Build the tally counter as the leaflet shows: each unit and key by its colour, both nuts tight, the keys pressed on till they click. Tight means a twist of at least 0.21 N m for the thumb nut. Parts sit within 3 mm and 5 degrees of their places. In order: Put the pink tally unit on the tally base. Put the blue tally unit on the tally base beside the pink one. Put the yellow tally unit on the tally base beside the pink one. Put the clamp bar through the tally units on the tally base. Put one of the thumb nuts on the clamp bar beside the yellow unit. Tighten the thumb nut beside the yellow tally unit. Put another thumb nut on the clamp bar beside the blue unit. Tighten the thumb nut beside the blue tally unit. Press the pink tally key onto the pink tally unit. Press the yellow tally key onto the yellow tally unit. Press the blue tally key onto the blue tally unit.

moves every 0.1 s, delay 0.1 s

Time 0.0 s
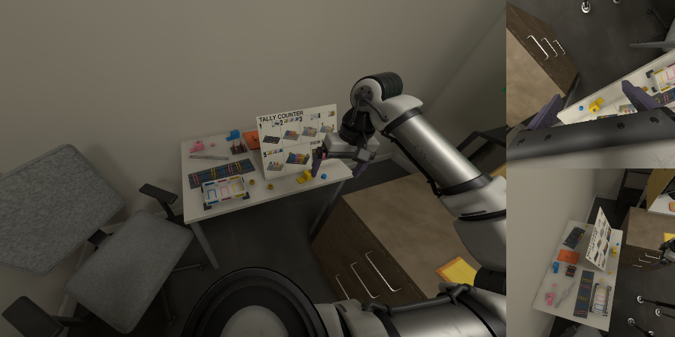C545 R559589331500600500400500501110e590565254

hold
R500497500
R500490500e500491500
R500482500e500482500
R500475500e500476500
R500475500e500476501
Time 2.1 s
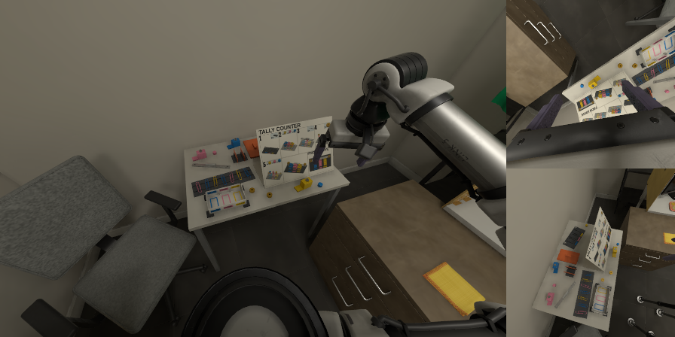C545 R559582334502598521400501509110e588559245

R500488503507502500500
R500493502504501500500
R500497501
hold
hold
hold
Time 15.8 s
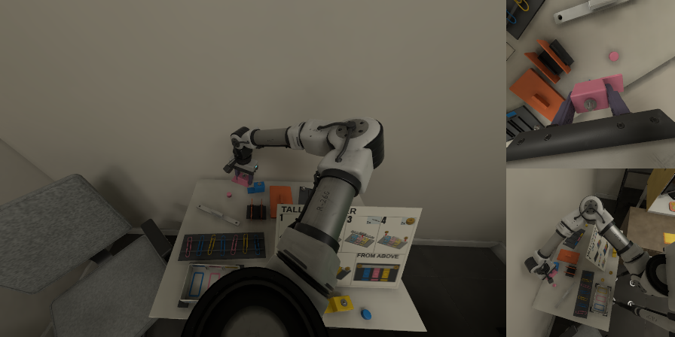C545 R489648376500600501412500548052e548555318

R531496492499518500500e521500482
R531497494500518500500
R531499496500518500500
R532501496500518499500
R531502497500518500500e518507484
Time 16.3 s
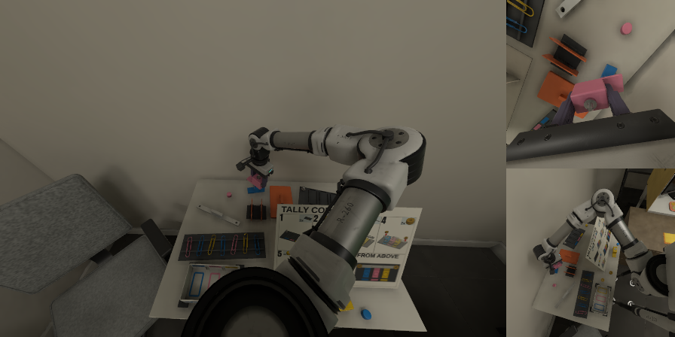C545 R506647372500600500433500574052e559554309

R531502497500518500500e519512484
R531501497500518500500
R531501498500517500500
R532501498500518500500
R532501497500518500500
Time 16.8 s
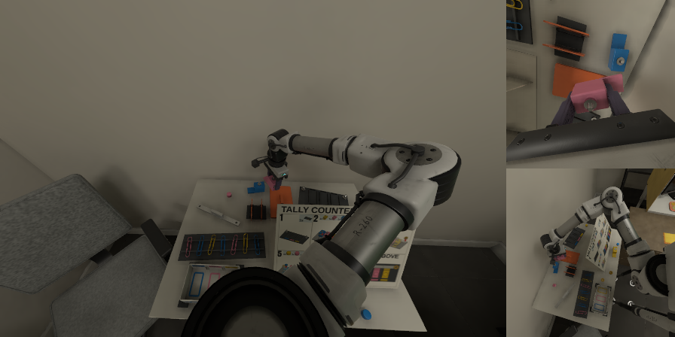C545 R522648371500600500460500591052e567556301

R532501497500518500500
R532501497500518500500
R532501498500518499500
R532500498500518499500
R532500497500518500500
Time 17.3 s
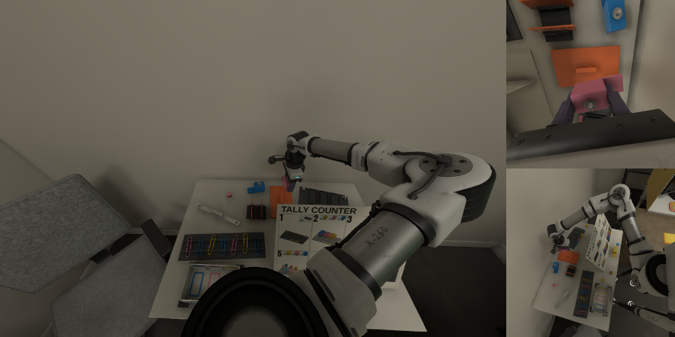C545 R538648369501600500491500600052e571555293

R532501496500518500500
R535503497500517500500
R539504497500516500500
R543508497500512500500
R545511497501508500500
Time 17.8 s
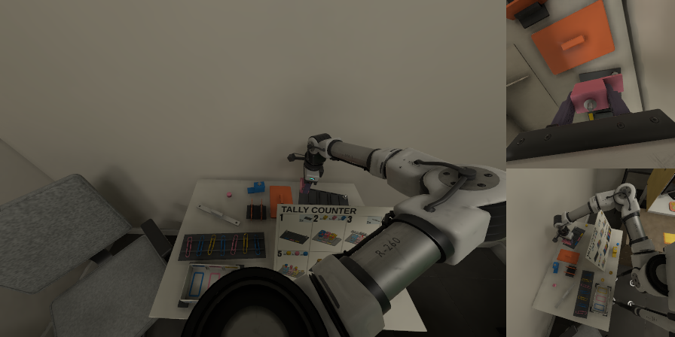C545 R557650368500600500522500598052e575556287

R542512498
R536511498
R526509499
R518507499
R510503499
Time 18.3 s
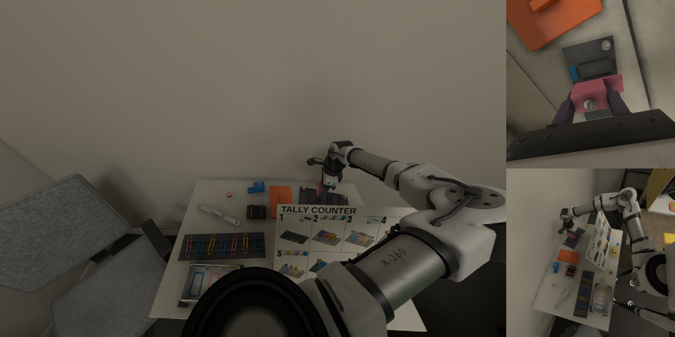C545 R575655367500600501527499596052e579562282

hold
hold
hold
R502504500
R505509499499500500500
R507515497
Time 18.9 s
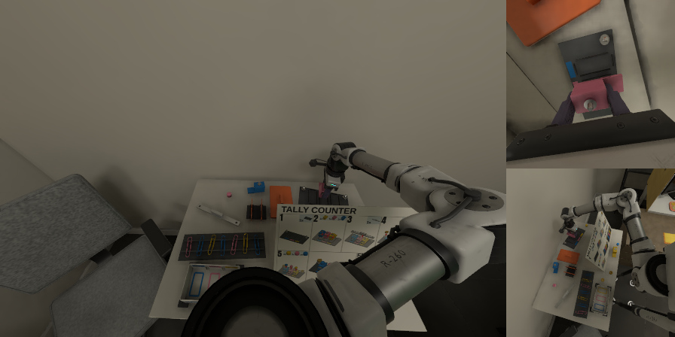C545 R578657366500600500527499596052e579563282

R508518497
R509518497
R508517497
R507513497
R505509498
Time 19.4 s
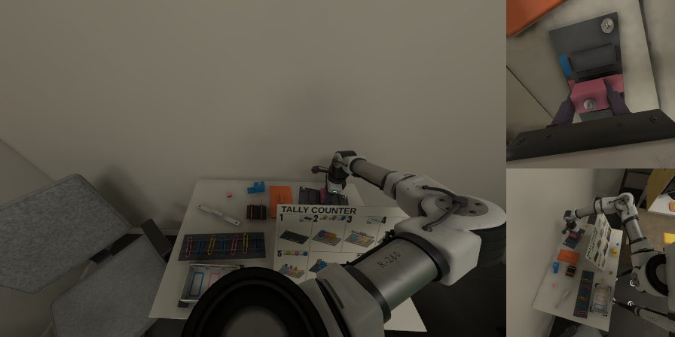C545 R581666365500600500526500596052e580569283

R502505500
hold
R500500500
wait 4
R499501500
R499502500500500501500
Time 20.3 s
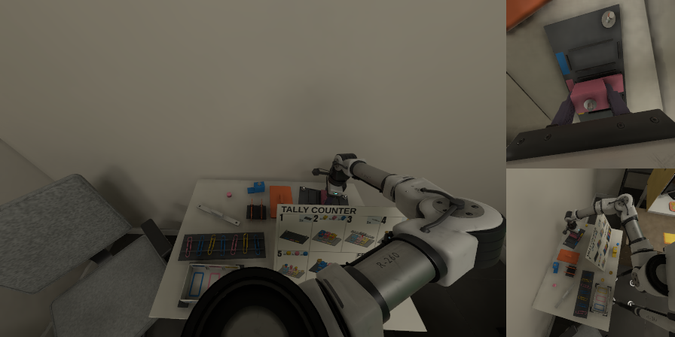C545 R583668364500600500526500596052e580570282

R499503500500499501500
R499503499
R499504499
R500504500
R500503500
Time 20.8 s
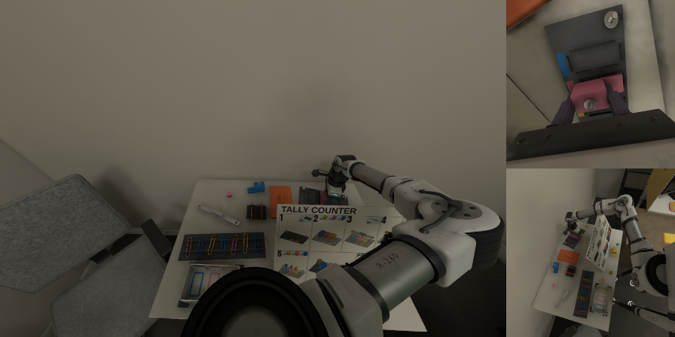C545 R582669364499600500526501597052e580572283

R500500500
hold
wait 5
R499500501
R499500501500501500500
hold
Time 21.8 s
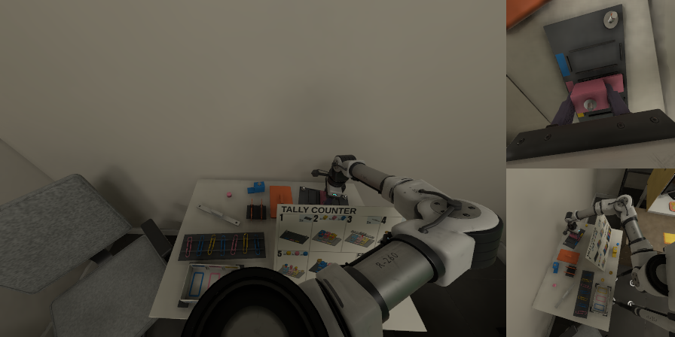C545 R582669364499600500526500597052e580572283

hold
R500500500
R500501500
hold
R500502500
hold
R500502500
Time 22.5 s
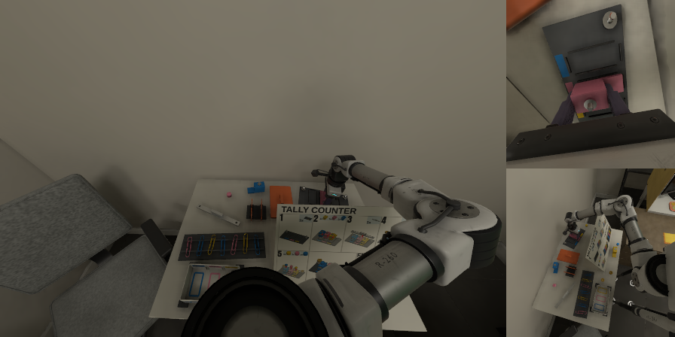C545 R582670364500600500526500596052e580572283

R500502499
R499502499
R500502499
hold
hold
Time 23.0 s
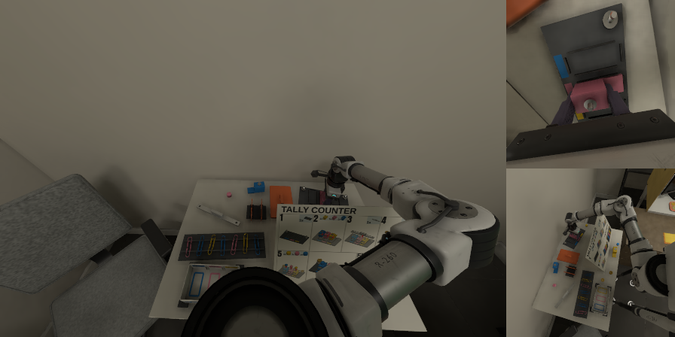C545 R582671364500600500526500596052e580573283

R500501499500500500521
hold
hold
hold
hold
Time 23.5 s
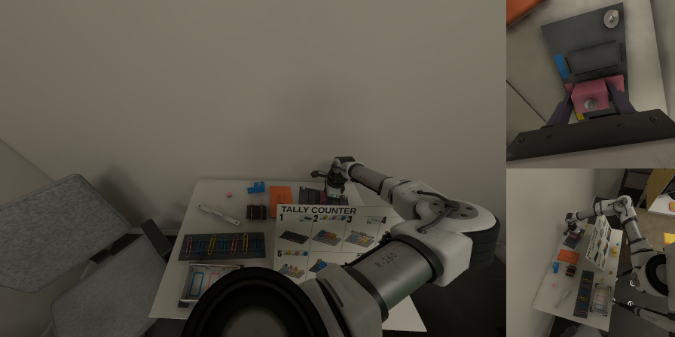C545 R582671364500600500526500596070e580573283

R500500501
hold
hold
hold
R500491500
R500480500
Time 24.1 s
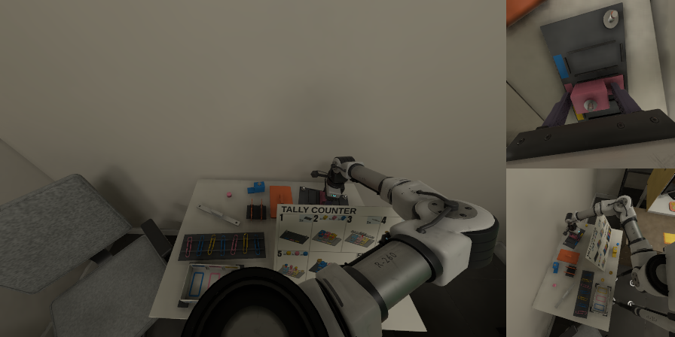C545 R582671364500600500526500596073e580573283

R499468500
R497461501500498500500
R487464503500493500500
R476473505500487500500
R469486506499483500500
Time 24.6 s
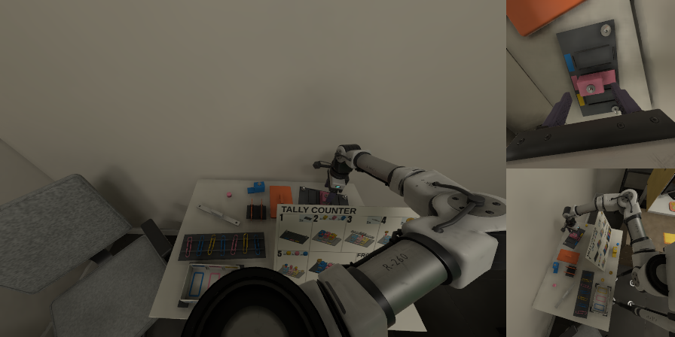C545 R578654365500600500520500598073e579562281

R467494508499482500500
R466498508500482500500
R466497508500482500500
R466497507500481500500
R467498507500481500500
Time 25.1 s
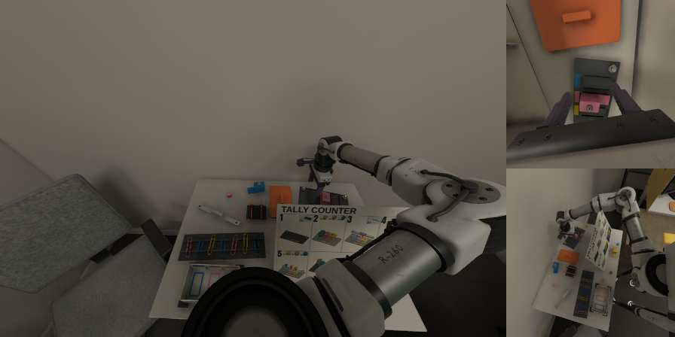C545 R563651369500600500491500600073e577561285

R470499507500482500500
R472500506500482501500
R476501506500481501500
R479502506500481500500
R480503506500482500500
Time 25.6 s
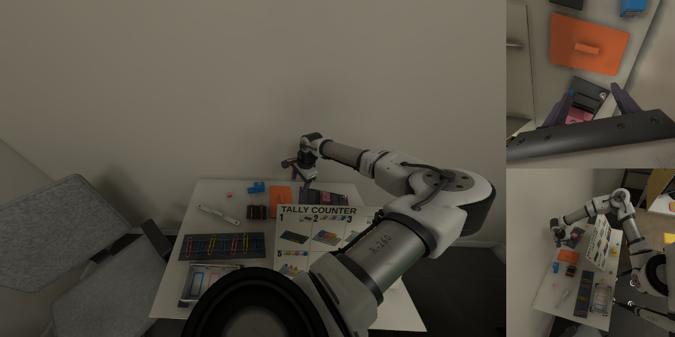C545 R548651372500600500458500591073e574562291

R480503506500482500500
R480502506500482500500
R479501505500481500500
R479502505500481500500
R480502506500482500500
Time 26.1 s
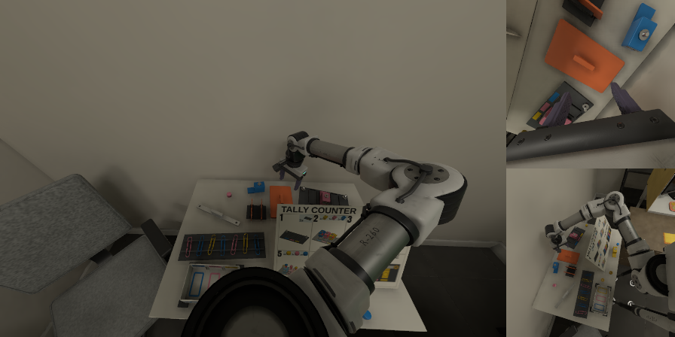C545 R537652375500600500431500572073e571564297

R480502506500482500500
R480502506500482500500
R479503506500481500500
R479502506500481500500
R479502506500482500500
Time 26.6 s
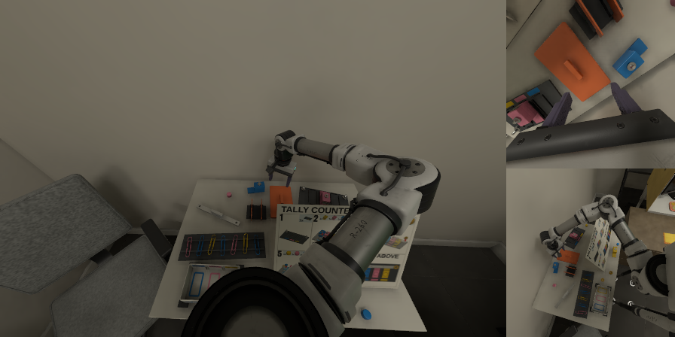C545 R527653378500600500411500545073e568566303

R480502506500482500500
R480502506500481500500
R480502506500482500500
R480502506500482501500
R480503506500482501500
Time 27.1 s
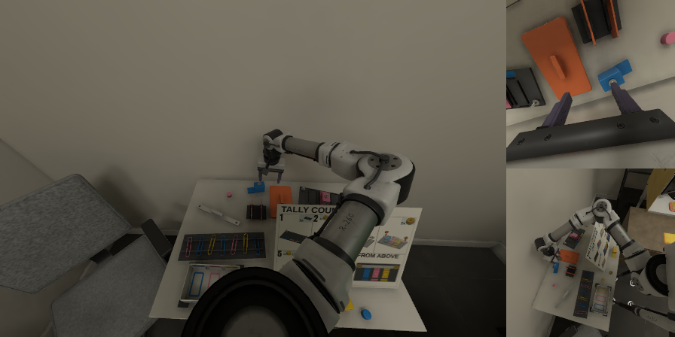C545 R516654382500600500401500513073e563569309

R480506506500484500500
R481510506500487500500
R486514506500492500500
R491515505
R496510503501499500500
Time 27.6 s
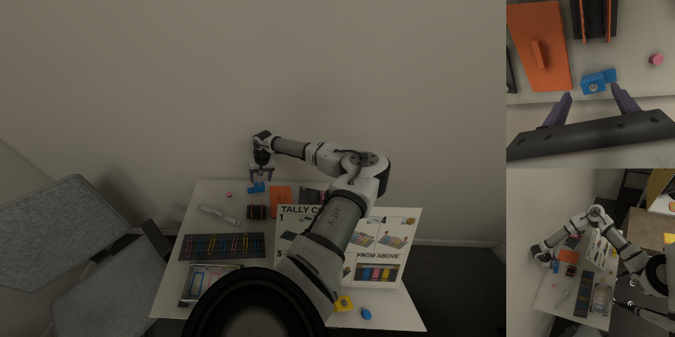C545 R506659385500600499401500487073e557574316

hold
hold
hold
R500504500
R500509500
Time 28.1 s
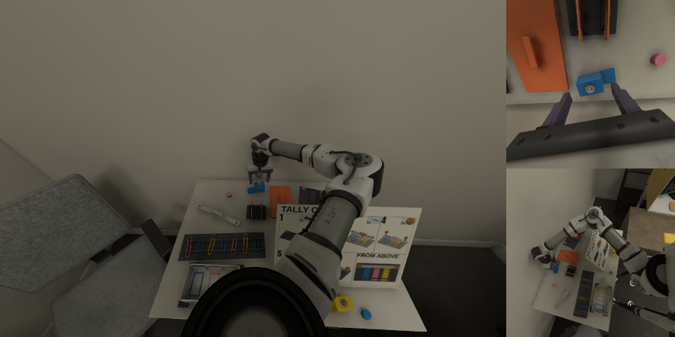C545 R505661386500600500401500487073e557574316

R500515500
R500519500
R500520500
R501518500
R501514500500499500500
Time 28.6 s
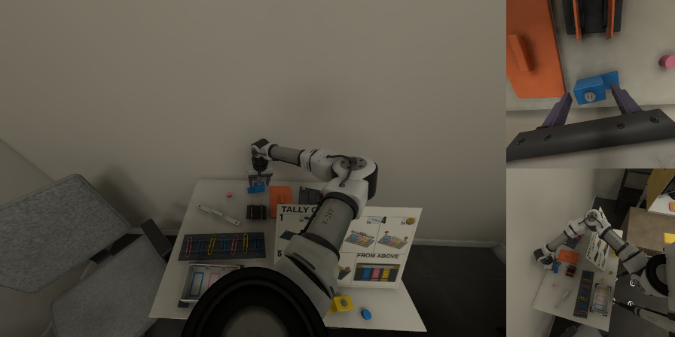C545 R505669385500600500401500487073e556578317

R500510500
R500505500
R500502500
hold
R500500500500500500460
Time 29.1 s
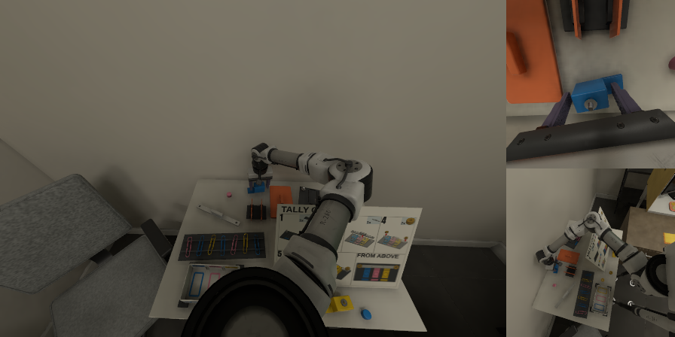C545 R506673386500600500401500486073e556581318

R500500500500500500460
R500500500500500500460
hold
R500499500500500500460
R500500500500500500460
R500500500500500500490
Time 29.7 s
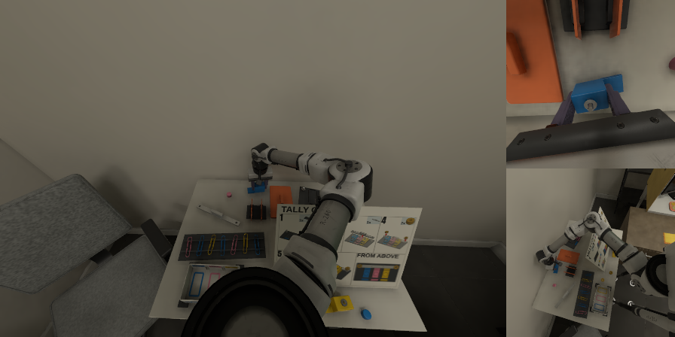C545 R506673386500600500401500486052e555581318

R500500500500500500490
R500500500500500500490
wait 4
R500491500
R500481500
R500469500
R500463500500501500500
R504463498500506500500
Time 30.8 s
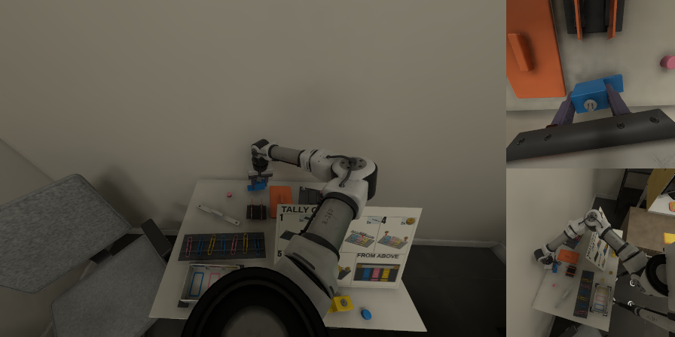C545 R506666385500600500401500486052e556577317

R508470495499511500500
R511481493499515500500
R513491493500517500500
R513496493500518500500
R513497493500518500500
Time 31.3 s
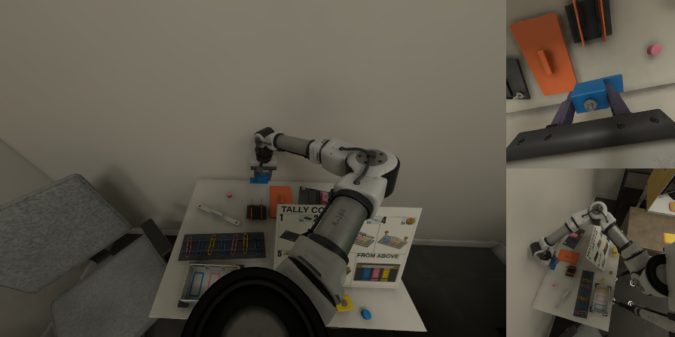C545 R510653383500600500400500506052e560569313

R513497493500517500500
R514497492500517500500
R513497492499517500500
R513497493499518500500e506492491
R513497493500518500500e505489491
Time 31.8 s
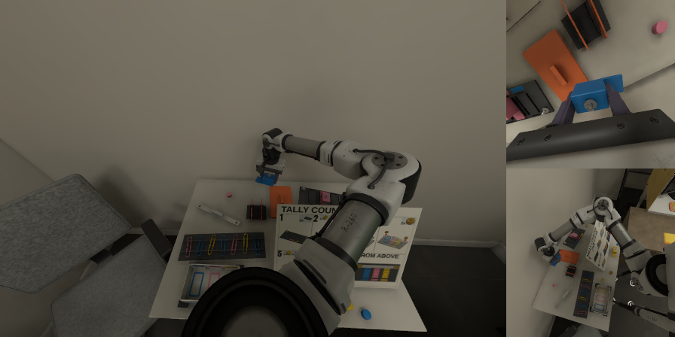C545 R517652379500600500407500537052e564566307

R513497492500518500500e506491490
R514497492500517500500e507493489
R515497493500517499500e507494489
R517499494500517499500
R517500495500517500500
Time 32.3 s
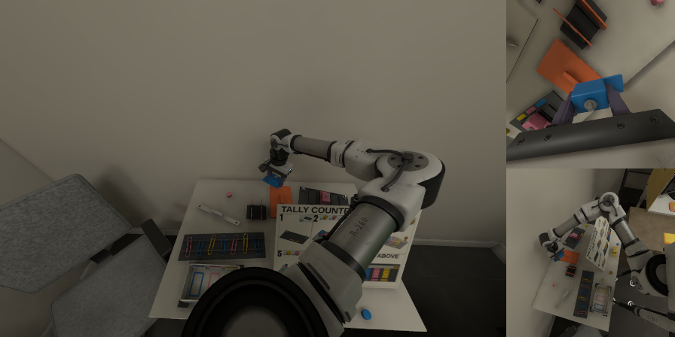C545 R524650375500600500425500567052e568561301

R519501497500518500500
R520501497500518500500
R521502497500517500500
R521502497500517500500
R521502498500518500500
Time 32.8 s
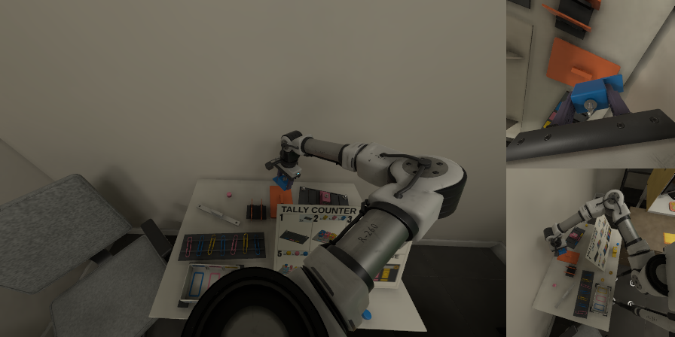C545 R535651373500600500450500586052e571561296

R521502498500518500500
R521502498500517500500
R521502497500517500500
R521501497500517500500
R521501497500518500500
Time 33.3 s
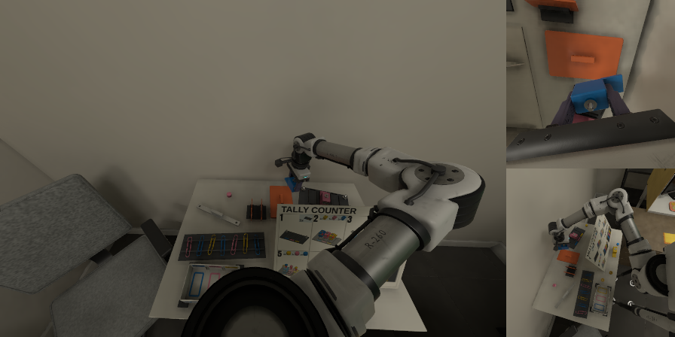C545 R544652372500600499476500597052e573561293

R521502497500518499500
R520502498500517499500
R520502498500517500500
R521502498501517500500
R523505497501515500500
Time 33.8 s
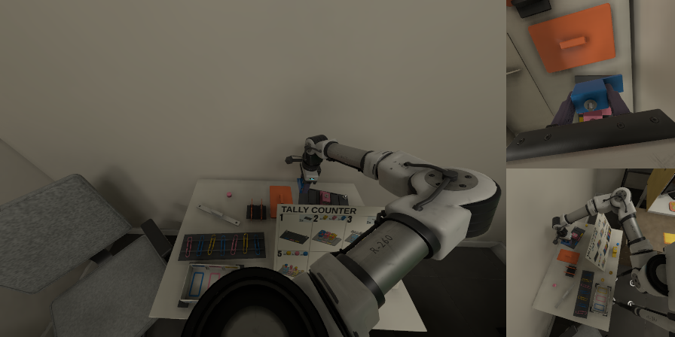C545 R555653371500600499508501600052e575560289

R523507496500512500500
R519509496500508500500
R514509498
R508506499
hold
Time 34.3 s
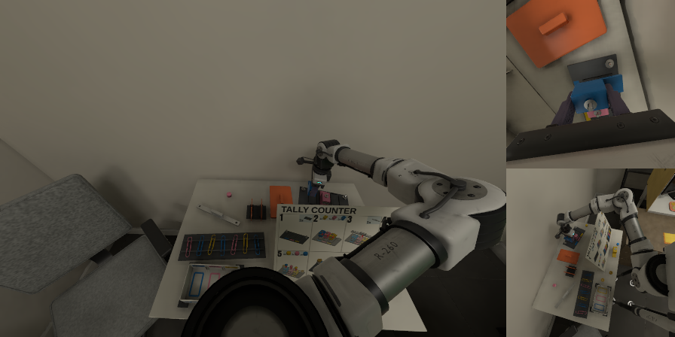C545 R565657369500600500526500596052e577563286

hold
R500500500
hold
R501504499
R503508499
R505513498
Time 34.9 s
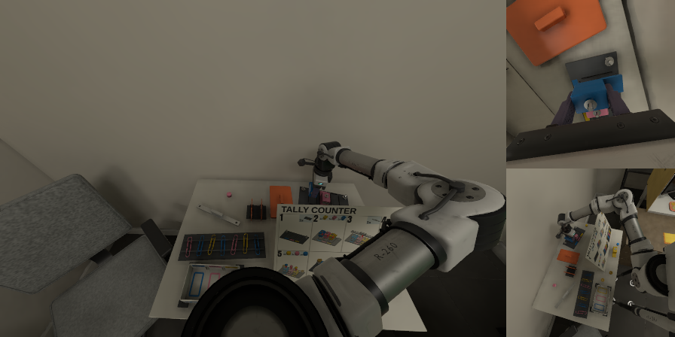C545 R566658369500600500526500597052e577564286

R505516498
R505516498
R504515499
R504512499
R503509499
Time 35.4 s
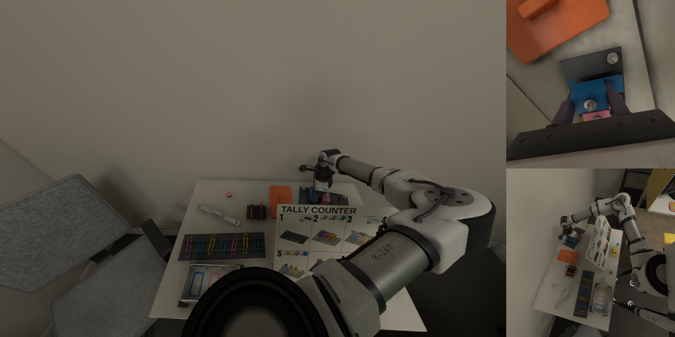C545 R569666368500600500526500597052e578568287

hold
hold
R500500500
R500500500499500500500
hold
hold
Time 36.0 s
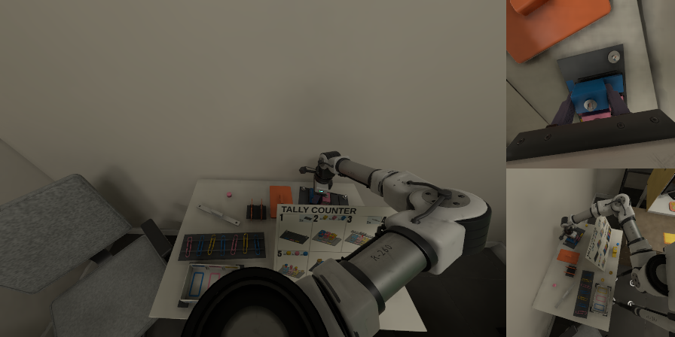C545 R570668368500600500526500597052e578570287

hold
R500500500
R499500501
R498501501
R499502501
hold
R500502500
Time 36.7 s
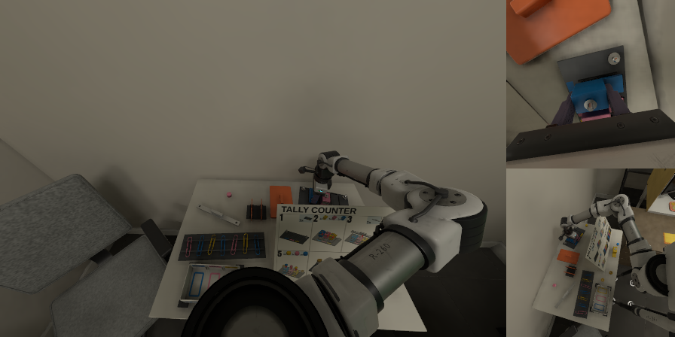C545 R569669368500600499526501597052e578570288

hold
R500502500
R500502500
R500502500
R500501500
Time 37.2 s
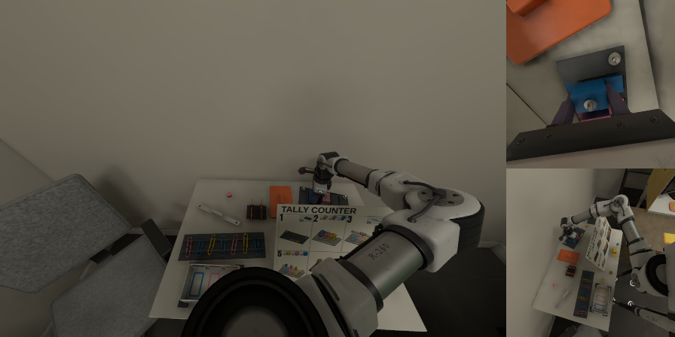C545 R569670368500600499526501597052e578571288

R500502500
hold
R500502500
hold
hold
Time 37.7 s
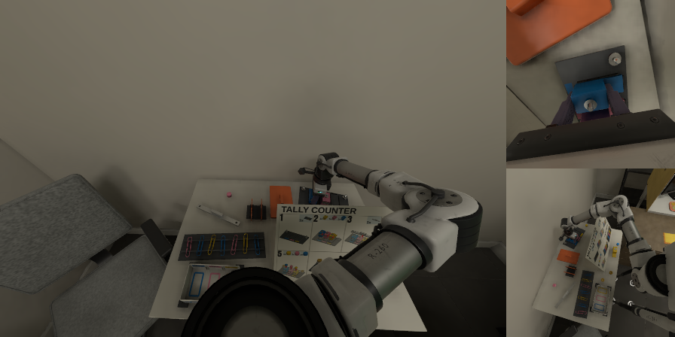C545 R569670368500600499526501597052e578571288

R500500499500500500515
hold
hold
hold
R500500500
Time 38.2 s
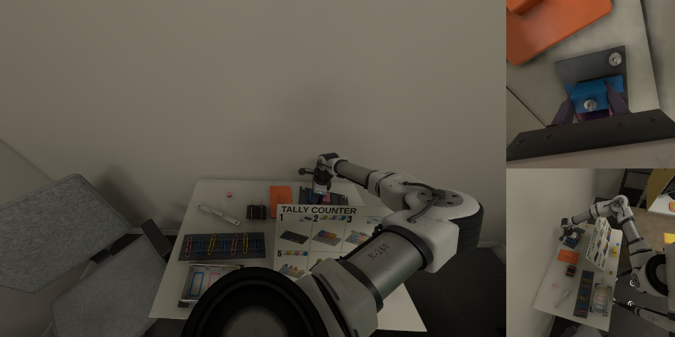C545 R569671368500600500526500597058e578571288

hold
hold
hold
R500491500
R500481500
R500468500
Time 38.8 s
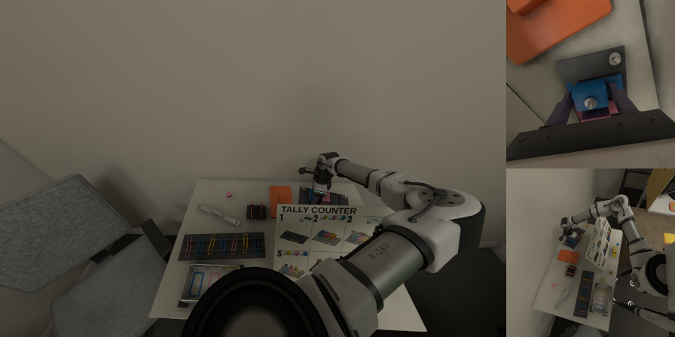C545 R569668368500600500526500597067e578571288

R500460499500500501489
R500455497500499500500
R499453493500498500500
R500453489500498500500
R501454487500497501500e502480479
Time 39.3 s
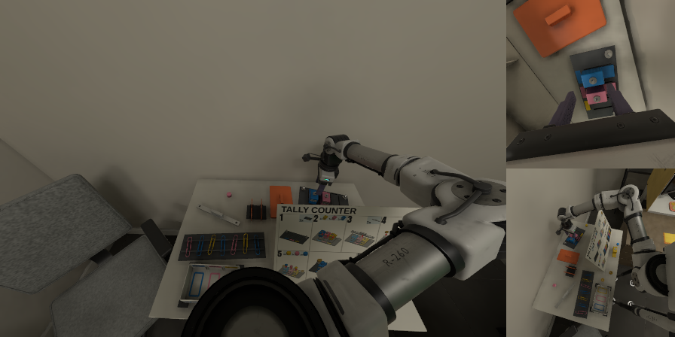C545 R569647366500600500524500597056e578559282

R501454485499496501500e504488477
R501454484499496500500e507497475
R501454484500496500500e507500477
R501454484500496500500e506500478
R501455483500496500500e505500480
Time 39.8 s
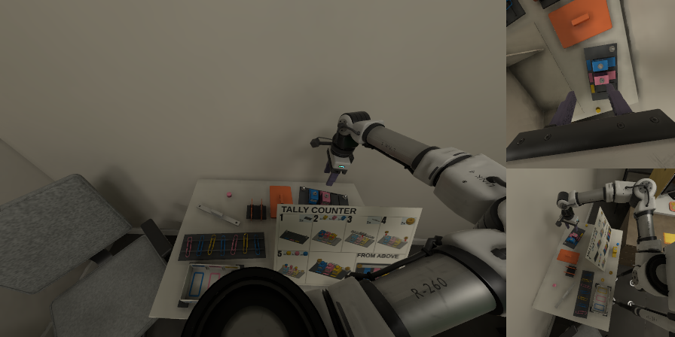C545 R569622358500600500518500598056e580553270

R501457480499496500500e504500480
R501462473499495501500
R501469466499494501500
R501477459500493500500
R500484455500493500500
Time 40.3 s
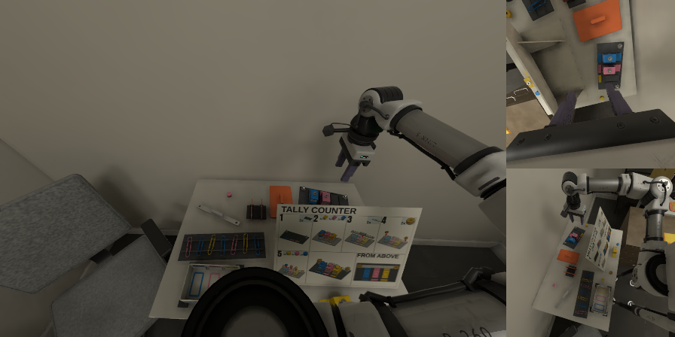C545 R570603344500600500509500600056e582550257

R500488458499494500500
R500490464499495500500
R500493473499496501500
R500495480
R500497490500499500500
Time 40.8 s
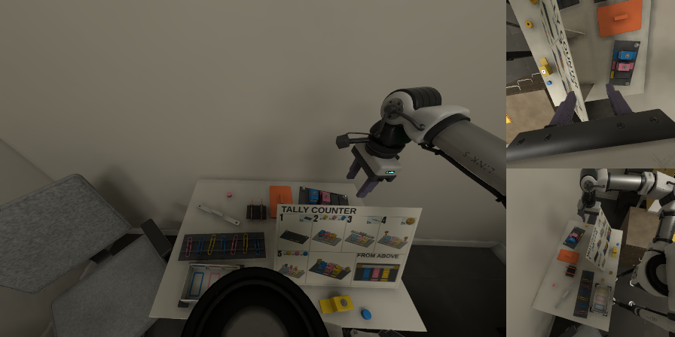C545 R570597326500600500499500600056e581548237

hold
hold
hold
B496500500
B485500500
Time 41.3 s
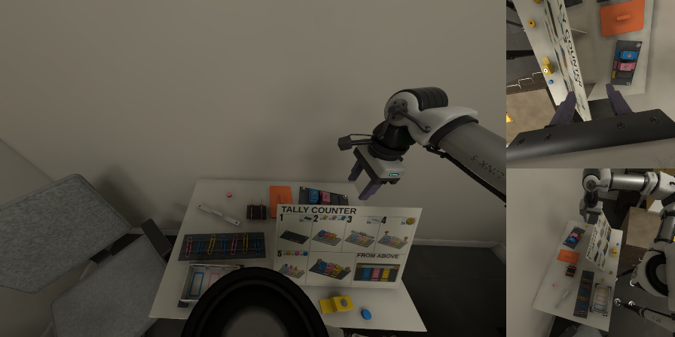C545 R570596324500600500499500600056e580548235

B469500500
B454500500
B445500500
B442500500
B446500500
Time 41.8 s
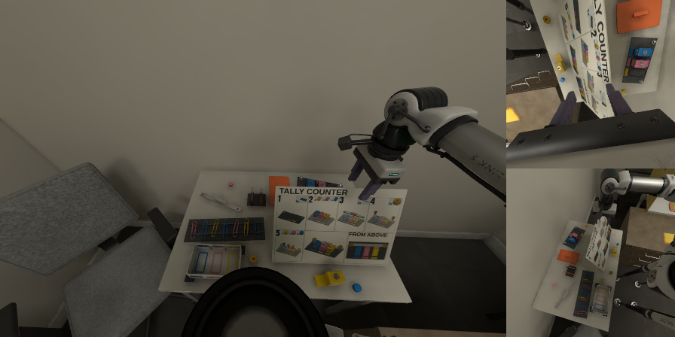C545 R572591326500600500498500600056e583543240

B455500500
B468500500
B484500500
hold
hold
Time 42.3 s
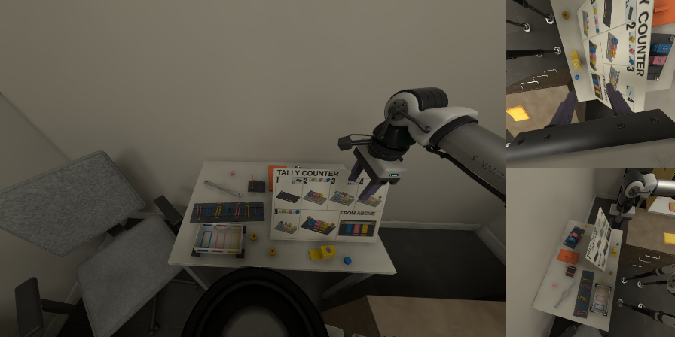C545 R570594324500600500497500600056e582546235

hold
hold
hold
hold
hold
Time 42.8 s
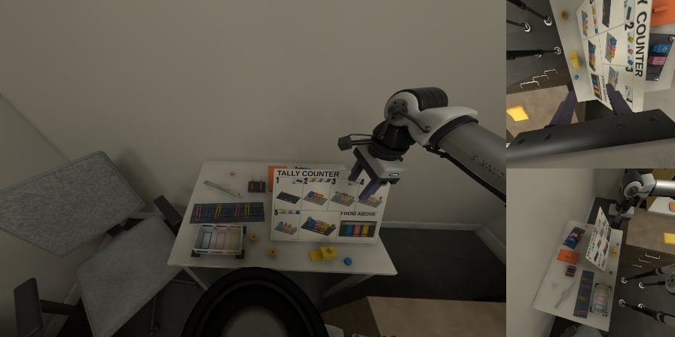C545 R574596320500600500498500600056e585548231

hold
R499508495
R499517491
R499528485
R498536481500499500500
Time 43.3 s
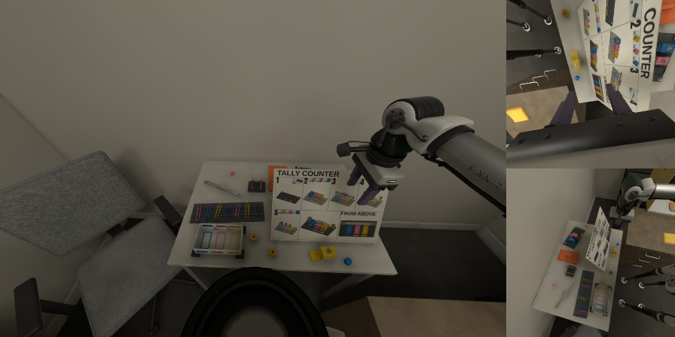C545 R574600317500600500498500600056e586549229

R498541477
R498544476500499500500
R499546479
R498547483500499500500
R497548488
